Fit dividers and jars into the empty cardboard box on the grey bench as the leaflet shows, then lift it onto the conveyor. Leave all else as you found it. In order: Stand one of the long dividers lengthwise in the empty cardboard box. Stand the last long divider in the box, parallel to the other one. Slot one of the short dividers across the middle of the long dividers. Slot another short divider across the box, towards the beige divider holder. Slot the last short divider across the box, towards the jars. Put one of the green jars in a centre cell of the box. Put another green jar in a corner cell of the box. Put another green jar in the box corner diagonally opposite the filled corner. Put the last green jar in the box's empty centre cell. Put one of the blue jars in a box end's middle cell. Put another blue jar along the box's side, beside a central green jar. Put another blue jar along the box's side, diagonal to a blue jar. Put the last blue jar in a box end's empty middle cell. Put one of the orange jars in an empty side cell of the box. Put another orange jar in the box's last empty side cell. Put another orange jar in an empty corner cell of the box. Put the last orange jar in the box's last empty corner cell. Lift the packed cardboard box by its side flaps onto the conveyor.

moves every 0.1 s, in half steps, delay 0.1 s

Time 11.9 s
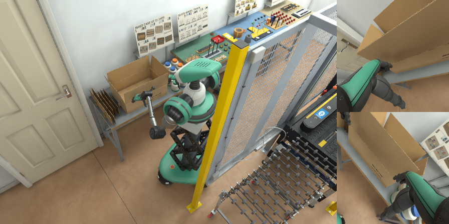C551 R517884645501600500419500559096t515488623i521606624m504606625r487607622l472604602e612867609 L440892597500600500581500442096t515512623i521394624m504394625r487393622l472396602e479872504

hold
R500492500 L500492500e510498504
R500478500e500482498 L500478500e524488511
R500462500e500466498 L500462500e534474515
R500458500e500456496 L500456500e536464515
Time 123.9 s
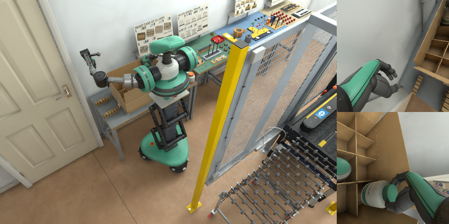C551 R450883714507593536401501517048t515516624i524579625m507579625r490543556l478541551e555843687 L338845655502597474509474404016t515469624i524438625m506437625r490460566l479461559e378798572

R500590500
R500592498
R502584498
R502566498
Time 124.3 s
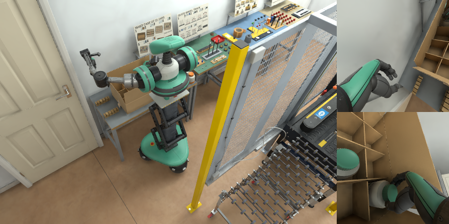C551 R450902714507593536402501517048t515516624i524579625m507579625r490543556l478541551e555848683 L338845655502597474509474404016t515469624i524438625m506437625r490460566l479461559e378798572

R500544500
R500530498
R500516498
R500506498
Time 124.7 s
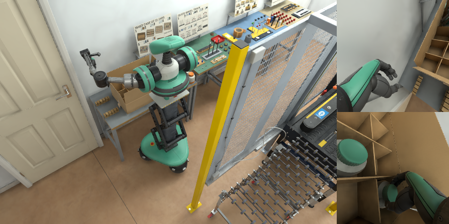C551 R450909714507593536402500517048t515516624i524579625m507579625r490543556l478541551e554850681 L338845655502597474509474404016t515469624i524438625m506437625r490460566l479461559e378797572

hold
R500502500500498500500
hold
hold
Ri499488498m499489498
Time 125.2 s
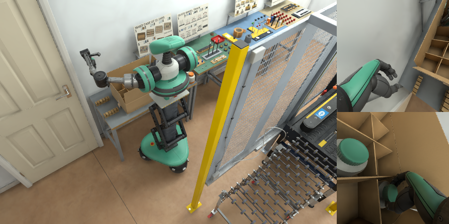C551 R450909714506593536401500516050t515514624i524580625m507580625r490543556l478541551e554850681 L338845655502597475509474404016t515469624i524438625m506437625r490460566l479461559e378797572

Rt500511498i499494499m500495499
Rt500499500i500501500m501500500
Rm501501500
Rt500499500i500502500m500502500
Rt500499500i500502500m500502500
Rt500497500i500503500m500503500
Rt500495500i500504500m500504500r500499502l501498502
Rt500496500i500502500m500502500r500498506l500498505
Rt500498500r500499504
Rr500497504
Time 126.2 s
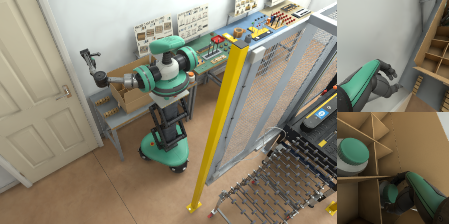C551 R450910714506593536401500516060t515509624i524584625m507584625r490541560l478539555e554850681 L338845655502597474509474404016t515469624i524438625m506437625r490460566l479461559e378797572

R500484500r500498504l501500502
R502460500m499500500
R506432496l501500502
R514408490r500501502l500500502
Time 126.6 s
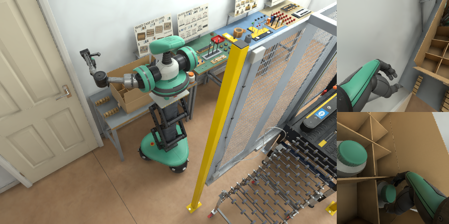C551 R450904714506593536401500516060t515509624i524584625m506584625r490539564l479539557e555848682 L338845655502597474509474404016t515469624i524438625m506437625r490460566l479461559e378797572

R525390481
R535378475i500501500l500500502
R549376469496490500500t500497500i500503500m500503500
R561380466492476500500
